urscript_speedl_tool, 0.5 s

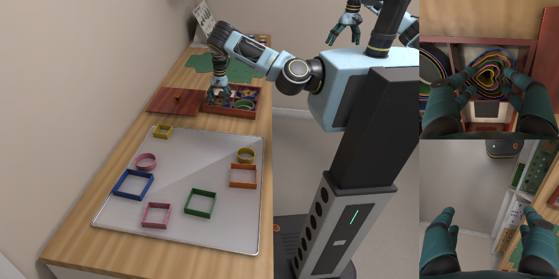R 639 428 1282, 0 100 0, -100 0 -9, 112, tips 19 -66 131, 19 66 131, -19 66 131, -19 -66 131. L 44 683 1184, 0 100 0, -97 0 24, 45, tips 19 31 131, 19 -30 131, -19 -30 131, -19 30 131. Base. Camera 1589, 0 63 78, 100 0 0

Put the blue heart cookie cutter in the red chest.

speedl(in_tool([0.000, 0.000, 0.000, 0.00, 0.00, 0.00]), a=5) # right
rq_move(0) # right
set_thumb([0.000, 0.000, 0.000]) # right
set_index([0.000, 0.000, 0.000]) # right
set_middle([0.000, 0.000, 0.000]) # right
set_ring([0.000, 0.000, 0.000]) # right
speedl(in_tool([0.000, 0.000, 0.000, 0.00, 0.00, 0.00]), a=5) # left
rq_move(213) # left
set_thumb([0.000, -0.013, -0.002]) # left
set_index([0.000, 0.019, -0.005]) # left
set_middle([0.000, 0.019, -0.005]) # left
set_ring([0.000, -0.017, -0.005]) # left
set_base([0.000, 0.000, 0.000])
